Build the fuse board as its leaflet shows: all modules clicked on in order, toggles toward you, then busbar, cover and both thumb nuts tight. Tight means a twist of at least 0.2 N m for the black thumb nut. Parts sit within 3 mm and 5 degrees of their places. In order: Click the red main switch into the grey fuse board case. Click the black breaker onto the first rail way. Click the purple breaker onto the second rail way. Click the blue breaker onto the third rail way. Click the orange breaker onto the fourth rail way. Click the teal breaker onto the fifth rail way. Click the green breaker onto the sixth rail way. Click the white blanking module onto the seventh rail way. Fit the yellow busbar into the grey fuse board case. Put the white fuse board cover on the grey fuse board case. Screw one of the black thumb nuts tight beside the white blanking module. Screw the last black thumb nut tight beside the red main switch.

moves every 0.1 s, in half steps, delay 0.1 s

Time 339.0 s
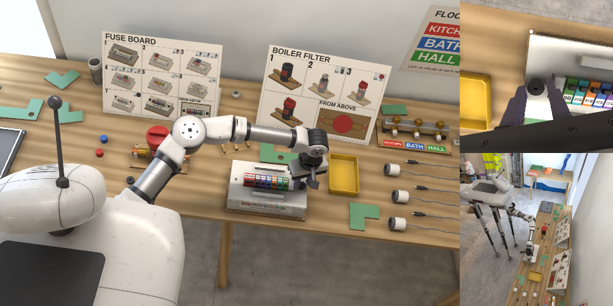C556 R574826438501600500407501463031e485752431

R500522500500378500500
R500520500500402500469
R500512500500450500500
R501504498499486502500
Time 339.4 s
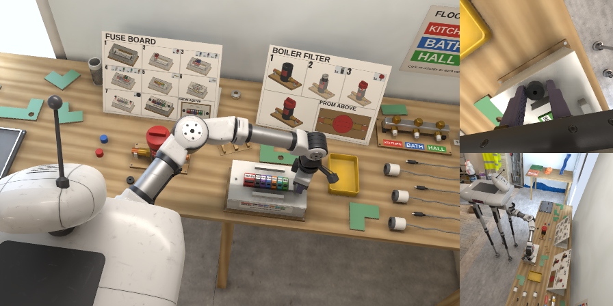C556 R574829438501600501464501407031e486751430

R499500497
hold
hold
R500500496500528500500
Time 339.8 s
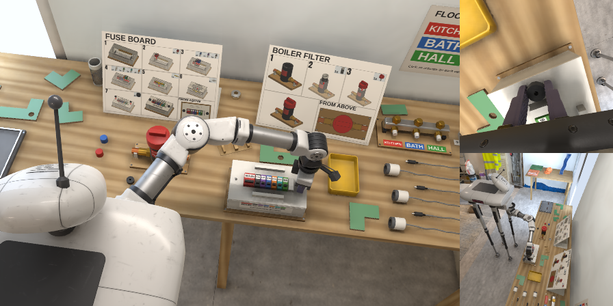C556 R574830438500600501470501404025e486751430

R500502496500576500500
R500502496500612500500
R500500496500624500500
R500500496499626502500
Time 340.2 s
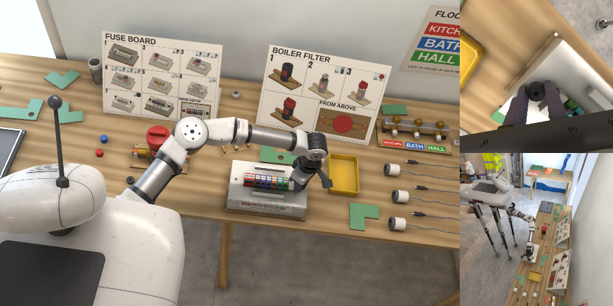C556 R574830438501600501425501434025e486752430

R498500495499626502500
R498500495499626502500
R497500497499626502500
R497500497499628502500
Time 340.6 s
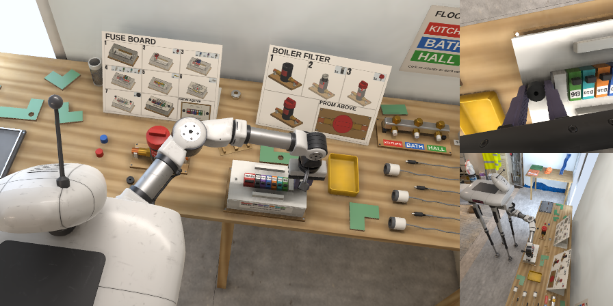C556 R574830438501600500401501516025e485756432

R497500497499628502500
R497500497499626502500
R497500497499626502500
R497500497499626502500
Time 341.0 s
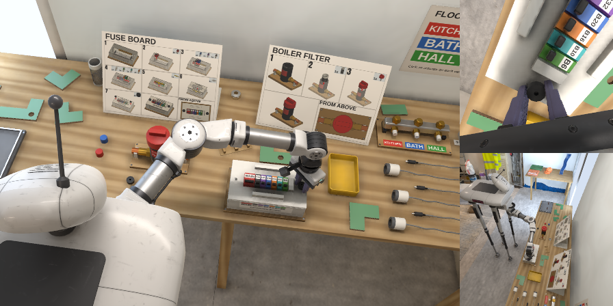C556 R574830438501600500450501587025e484759432

R497500497500628500500
R497500497500628500500
R497500497502626501500
R497500497502626501500
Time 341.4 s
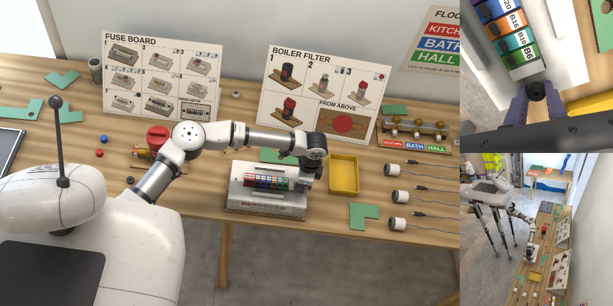C556 R574830438500600499536501593025e484761433

R496500498500626500500
R496500498499626502500
R496500498500626500500
R498500499500628500500
